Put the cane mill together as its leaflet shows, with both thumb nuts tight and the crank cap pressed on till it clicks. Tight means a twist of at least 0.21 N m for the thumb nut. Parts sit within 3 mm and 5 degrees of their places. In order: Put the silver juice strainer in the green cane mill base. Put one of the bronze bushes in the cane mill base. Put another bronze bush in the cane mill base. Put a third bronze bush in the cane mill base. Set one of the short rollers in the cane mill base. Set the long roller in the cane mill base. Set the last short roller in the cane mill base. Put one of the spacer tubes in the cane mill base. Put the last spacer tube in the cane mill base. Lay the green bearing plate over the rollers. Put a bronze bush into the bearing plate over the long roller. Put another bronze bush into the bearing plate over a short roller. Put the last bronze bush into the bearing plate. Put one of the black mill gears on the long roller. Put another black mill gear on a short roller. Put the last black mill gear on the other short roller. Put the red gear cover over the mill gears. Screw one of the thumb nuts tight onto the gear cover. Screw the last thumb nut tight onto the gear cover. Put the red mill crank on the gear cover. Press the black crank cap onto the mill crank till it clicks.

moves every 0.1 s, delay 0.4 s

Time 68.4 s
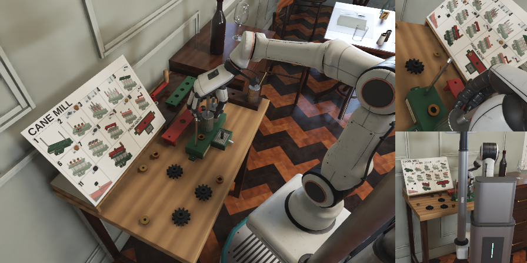C546 R510667433499600499401499488038t522537676i534597678m509596677r486561579l469560572e598579359

Rt500499500i499501500m500501500
Rt500499500i499502500m500502500
R501499500t500498500i500502500m500502500
R501492501t500494500i500506500m500506500r500499502l500499502
R502484505500502500500t500490500i500510500m500510500
R507479519500508500500t500492500i500508500m500508500r500497508l501497507
R513479534500515500500i500504500r500498505l502496506
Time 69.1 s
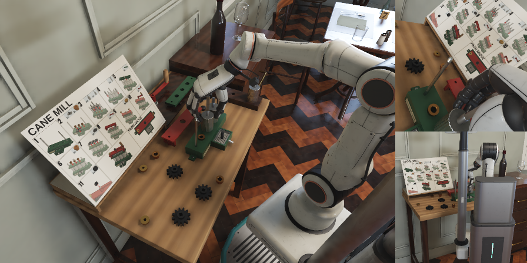C546 R510667433499600499401499488043t522534677i534599678m509599678r486561579l469560572e598579359

R521482546500521500500r500498509l501498507
R528486550501524500500r500499507l500500504
R538489549501525499500r500499506l500501504
R545492544501524499500
R550494538502522499500l501500502
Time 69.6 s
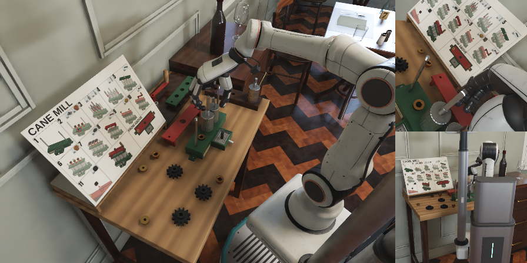C546 R514658443499600499400499504062t522525676i534609678m509608678r486558586l470556579e598579359

R553495534502521499500l501499501
R555496532502521499500l501499501
R553497530501520498500
R547498525501517498500
R537500520501513498500
